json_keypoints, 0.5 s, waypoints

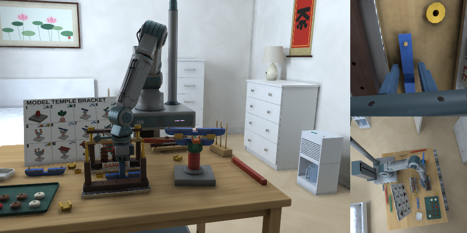R 510 -174 784, 0 0 -100, -100 0 0, 33. Base. Camera 1556 -215 1217, -95 22 -20, 23 97 1
{"arm": {"points": [510.7, -173.2, 903.8, 536.6, -173.5, 783.7, 484.0, -173.7, 783.9]}, "base": [0.0, 0.0, 0.000]}

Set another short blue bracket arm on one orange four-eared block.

{"arm": {"points": [510.4, -173.5, 903.7, 529.3, -173.9, 783.7, 490.9, -174.0, 783.8]}}
